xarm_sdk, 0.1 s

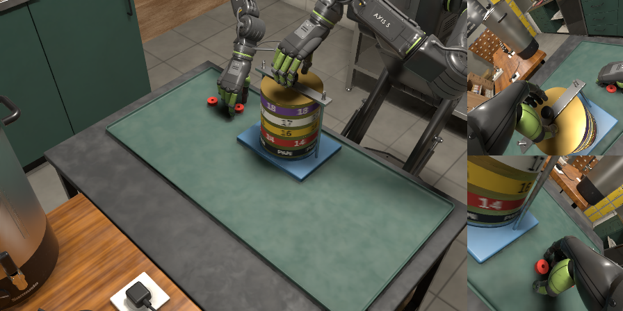R 507 -192 25, 0 0 -100, 96 28 0, 34, tips 15 12 125, 15 79 126, 6 43 75, -10 40 66, -22 39 60. L 511 7 238, 1 -2 -100, -97 25 -2, 53, tips 15 -13 124, 21 -81 125, 4 -80 125, -13 -80 122, -27 -82 109. Camera 1241 614 899, -47 -54 -70, -73 68 -3
right.set_servo_cartesian([506.7, -192.4, 24.5, -179.9, 0.2, 106.1])
right.set_gripper_position(303)
right.move_thumb(14.7, 12.1, 124.9)
right.move_index(15.1, 79.5, 125.6)
right.move_middle(5.8, 43.2, 74.7)
right.move_ring(-9.9, 39.8, 66.5)
right.move_little(-21.7, 38.7, 59.8)
left.set_servo_cartesian([511.3, 7.1, 237.6, -179.0, -1.0, -104.7])
left.set_gripper_position(468)
left.move_thumb(15.1, -12.7, 123.9)
left.move_index(20.7, -80.8, 125.5)
left.move_middle(4.3, -80.2, 125.3)
left.move_ring(-12.9, -80.2, 121.8)
left.move_little(-27.2, -82.2, 109.3)

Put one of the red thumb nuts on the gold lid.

right.set_servo_cartesian([506.6, -192.7, 24.5, -179.8, 0.2, 106.1])
right.set_gripper_position(289)
right.move_thumb(14.7, 13.7, 123.9)
right.move_index(15.2, 79.5, 125.4)
right.move_middle(5.8, 43.2, 73.7)
right.move_ring(-9.9, 39.9, 65.5)
right.move_little(-21.4, 38.4, 60.6)
left.set_gripper_position(466)
left.move_thumb(15.2, -12.1, 124.0)
left.move_index(20.7, -80.5, 125.4)
left.move_middle(4.5, -80.2, 125.2)
left.move_ring(-12.9, -80.5, 121.8)
left.move_little(-27.1, -82.5, 109.6)
